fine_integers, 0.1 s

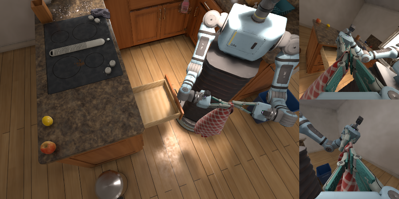R 421 42 1173, -19 98 -5, 98 19 -5, 4. L 407 78 1198, 3 -98 -17, -82 -12 56, 3. Camera 923 -159 1970, -39 -20 -90, -45 89 0
42096,4194,117271,-11237,-13011,-10059,359,40712,7791,119750,16095,-8086,7217,255

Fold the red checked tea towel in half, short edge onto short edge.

42091,4203,117283,-11234,-13007,-10061,527,40720,7903,119794,16075,-8081,7204,511
